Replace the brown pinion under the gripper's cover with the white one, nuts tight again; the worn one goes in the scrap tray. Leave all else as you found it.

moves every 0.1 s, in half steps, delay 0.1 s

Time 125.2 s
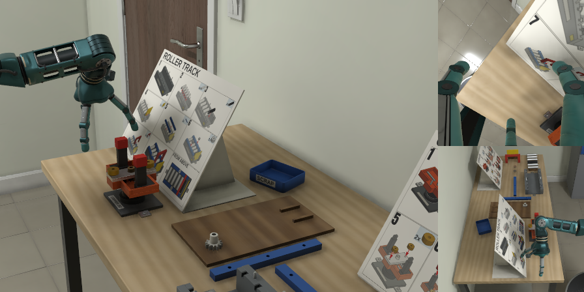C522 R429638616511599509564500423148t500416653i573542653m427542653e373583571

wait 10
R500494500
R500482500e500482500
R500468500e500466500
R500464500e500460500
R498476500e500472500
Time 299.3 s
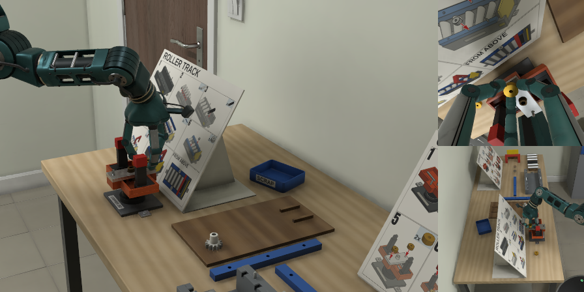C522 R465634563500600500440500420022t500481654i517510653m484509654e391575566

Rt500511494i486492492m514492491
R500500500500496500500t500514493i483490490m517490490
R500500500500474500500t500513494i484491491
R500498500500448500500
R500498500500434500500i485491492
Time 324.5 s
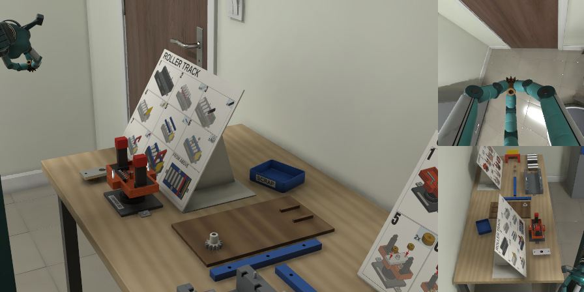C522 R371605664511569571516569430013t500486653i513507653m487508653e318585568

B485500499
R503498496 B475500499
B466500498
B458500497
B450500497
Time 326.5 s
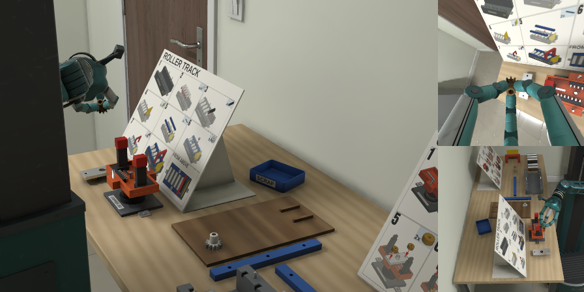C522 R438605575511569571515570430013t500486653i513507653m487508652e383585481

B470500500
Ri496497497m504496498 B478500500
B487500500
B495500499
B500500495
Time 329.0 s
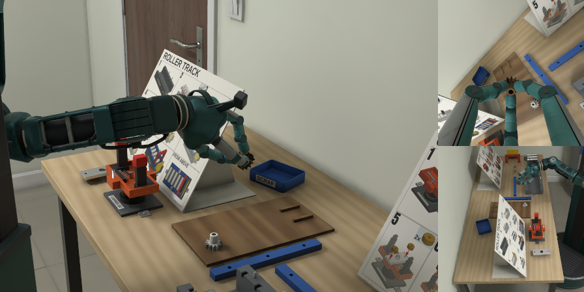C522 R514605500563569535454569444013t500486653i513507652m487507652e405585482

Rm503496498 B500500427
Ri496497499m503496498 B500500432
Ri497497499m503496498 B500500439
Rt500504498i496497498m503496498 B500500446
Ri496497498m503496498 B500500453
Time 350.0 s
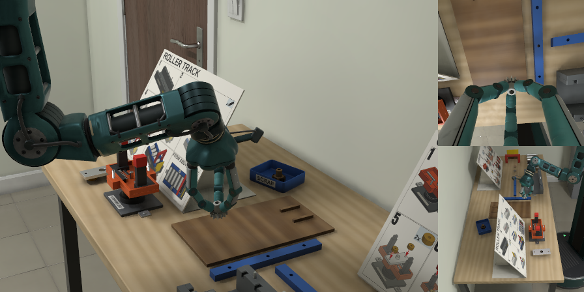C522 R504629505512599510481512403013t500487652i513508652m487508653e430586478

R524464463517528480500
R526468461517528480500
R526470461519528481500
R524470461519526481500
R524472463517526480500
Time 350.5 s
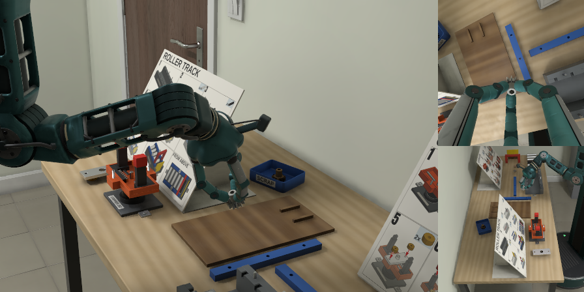C522 R511620495532593521462532413013t500487652i513508652m487508653e423586478

R525472463517528480500
R525472463517528480500
R526474461519528481500
R526472461517528480500
R524472463517528480500
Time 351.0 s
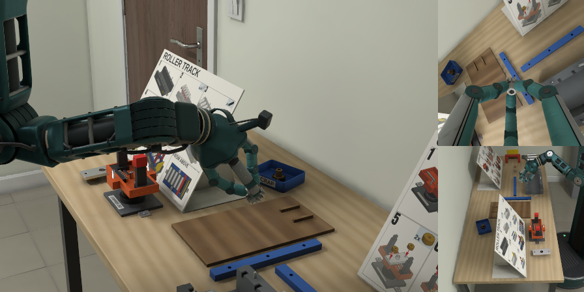C522 R518612486552581525450553431013t500487652i513508652m487508653e417586479

R521474465517526482500
R519478468514522484500
R516484476510516487500
R510490485507512491500
hold
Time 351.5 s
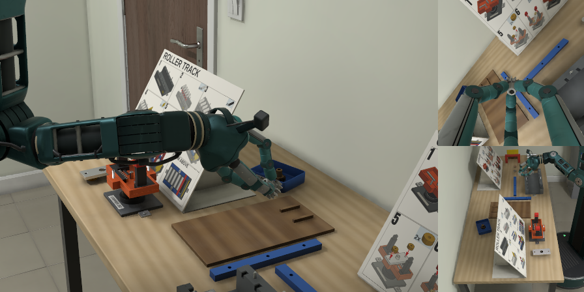C522 R523606478567570523447567449013t500487652i513508652m487508653e415585481

R502498498
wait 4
R500500502
hold
R500500502
hold
hold
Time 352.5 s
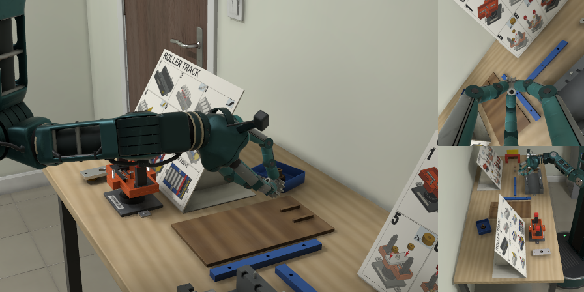C522 R524606478568569522447569450013t500487652i513508652m487508653e414585481

hold
B500500502
B500500507
B500500516
B500500525
R500500502 B500500534
B500500542
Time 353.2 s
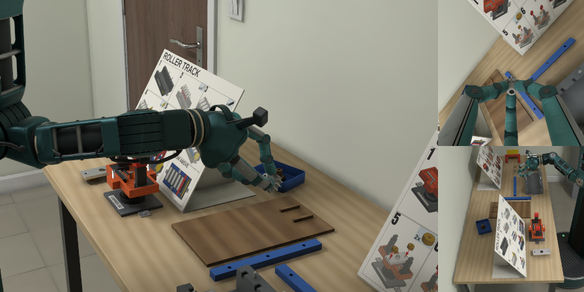C522 R523606483567569526449568448013t500487652i513508652m487508653e414585481

B500500550
B500500556
B500500563
B500500568
R500500502 B500500574
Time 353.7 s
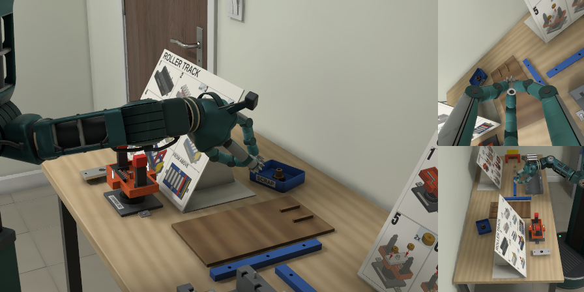C522 R516606504561569538460568439013t500487652i513508652m487508653e410585481

B500500579
B500500582
B500500584
B500500586
B500500588
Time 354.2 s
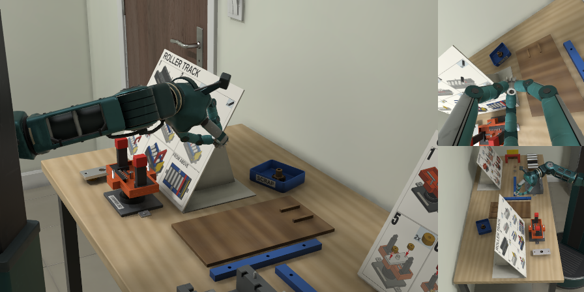C522 R502606530549569552477568431013t500487652i513508652m487508653e404585480

B501500589
B501500588
B500500586
B500500583
B500500580
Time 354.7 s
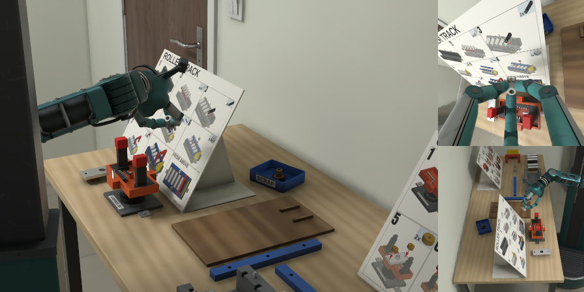C522 R477606554531569565500568427013t500486652i513508652m487508653e399585477

B500500576
B500500571
B500500566
B500500559
B500500552
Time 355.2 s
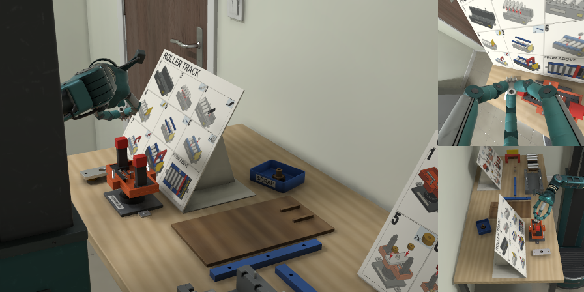C522 R448606569511569571520568430013t500486652i513508652m487507653e395585473

B500500545
B500500537
R502498498 B500500529
B500500520
B500500511
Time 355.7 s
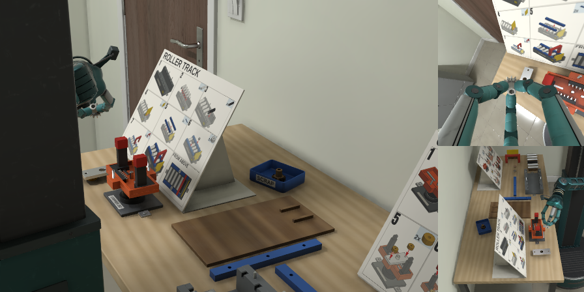C522 R433606572501569572530568433013t500486652i513508652m487507653e394585470

R502500500 B502500504
B507500500
B515500499
B525500499
B534500500
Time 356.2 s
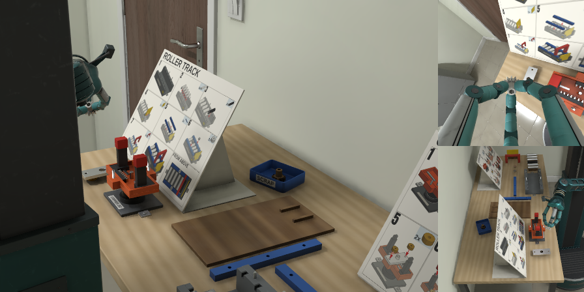C522 R430605575500569572530569434013t500486652i513508652m487507653e392585472

B542500500
B549500500
B556500500
B562500500
B567500500
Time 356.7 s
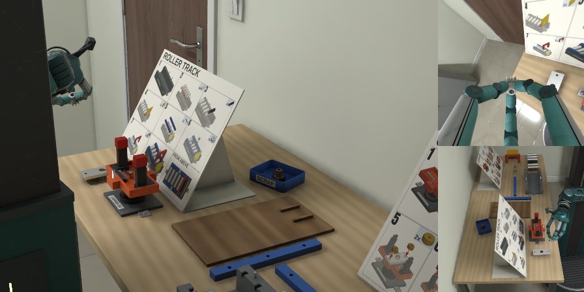C522 R415605595500569572531569434013t500486652i513508652m487507653e379585490

B570500500
B573500500
B575500499
B575500499
B574500500
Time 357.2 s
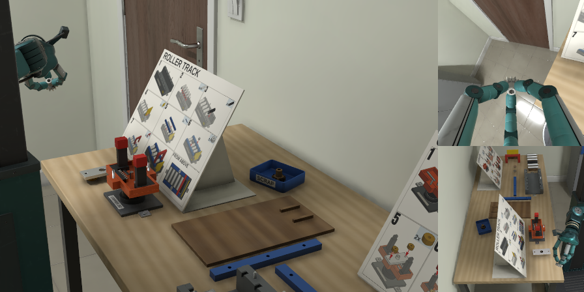C522 R394606625500569572531568434013t500486652i513508652m487507653e358585519

B572500500
B570500500
B565500500
B560500500
R500500498 B553500500
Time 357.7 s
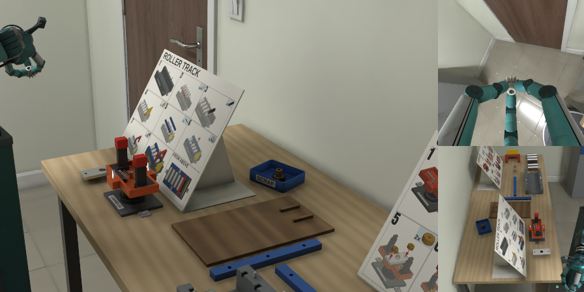C522 R373606654500570572531568434013t500486652i513508652m487507653e337585549

Rt500503499i497497498m505497497 B547500500
B539500500
B531500500
Ri497497498 B522500500
Ri497497499 B513500500
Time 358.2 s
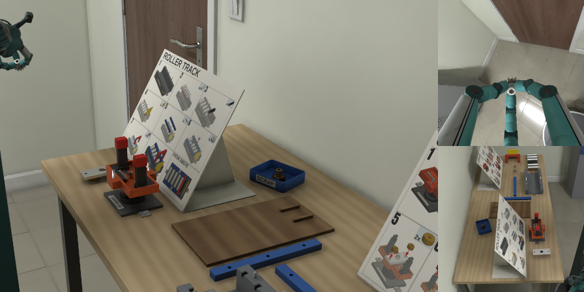C522 R360606671501570572531568434013t500486652i514508652m487507652e323585567

Ri497497499 B505500498
Ri497496498 B500500494
Ri496496498 B499500486
Ri496496498m504498498 B499500477
Ri497496498 B500500468
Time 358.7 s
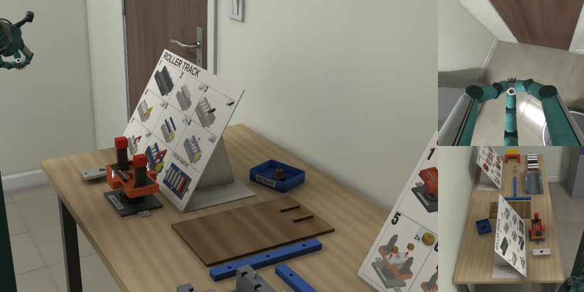C522 R362606671502569572529569433013t500486652i514508652m487507652e321585570

R500500502i497496498 B500500460
Ri497496498 B500500452
R502500500i497496498 B500500445
Ri497496498 B500500438
R502500498i497496498 B500500432
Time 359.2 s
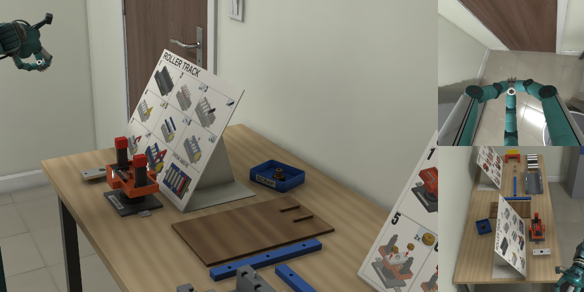C522 R377606668512569571519568430013t500486652i514508652m487507652e323585573

Ri497496498 B500500428
Ri497496498 B501500423
Ri497496498 B501500419
Ri497496498 B500500415
Ri497496498 B500500413
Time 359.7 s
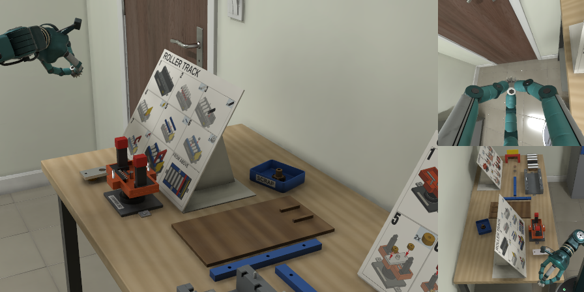C522 R407606652532569564498568427013t500486652i513508652m487507652e327585577

Ri497496498 B500500412
Ri497496498 B500500411
R500500500i497496498 B500500412
Ri497496498 B500500413
Ri497496498 B500500416
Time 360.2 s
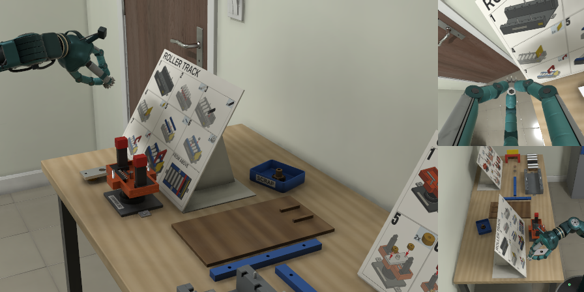C522 R429606630549569553478568431013t500486652i513508652m487507652e332585580

Ri497496498 B500500418
Ri497496498 B500500422
Ri497496498 B500500427
Ri497496498 B500500432
Ri497496498 B500500439
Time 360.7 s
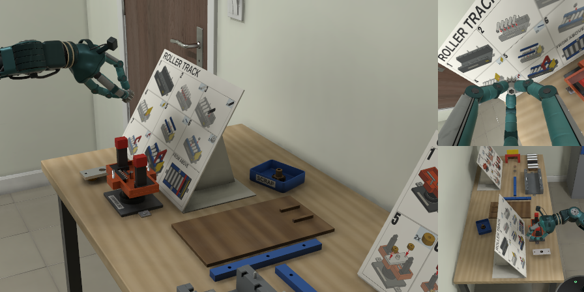C522 R446606599563569536458569441013t500486652i513508652m487507652e338585582

Ri497496498 B500500445
Ri497496498 B500500452
R500500502i497496498 B500500460
Ri497496498m503498498 B500500469
Ri497496498 B501500477
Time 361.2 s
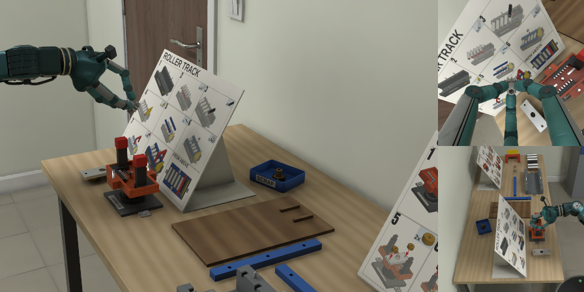C522 R451606580568569524448569449013t500486652i513508652m487507652e342585582

Ri497496498 B501500485
R500500502i497496498
Ri497496498
Ri497496498
Ri497496498
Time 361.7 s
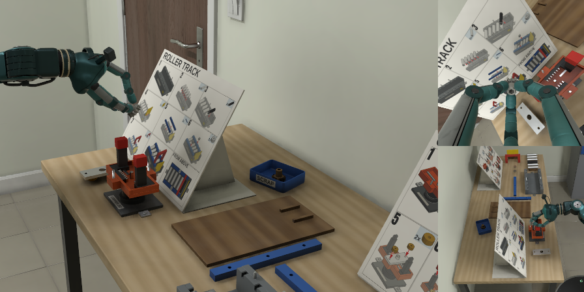C522 R452606577569569522446568451013t500486652i513508652m487508652e343585582

Ri497496498
Ri497496498
Ri497496498
Ri497496498
Ri497496498
Ri497496498
Ri497496498
R500500500500500502500i497496498
R500500500499500508500i497496498
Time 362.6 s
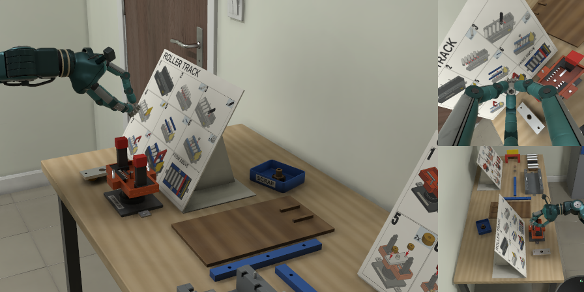C522 R452606577569569522446568451013t500486652i513508652m487508652e342585582

R503500496496502516500i497496498
R506502489493504521500i497496498
R507508481492504527500i497496498
R508512475493504531500i497496498
R510514469491504533500i497496498
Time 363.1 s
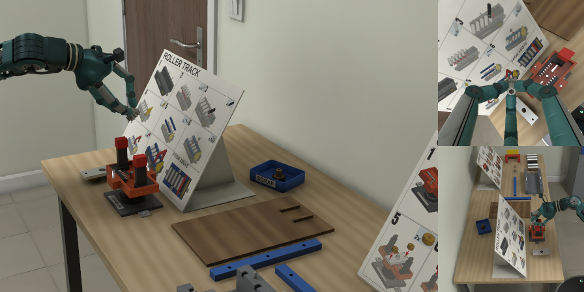C522 R452607574556581517434556449013t500486652i513508652m487508652e347586579

R511518463491506533500i497496498
R511520463491506535500i497496498
R512520461491506535500i497496498
R511520463491504535500i497496498
R511522465491504533500i497496498
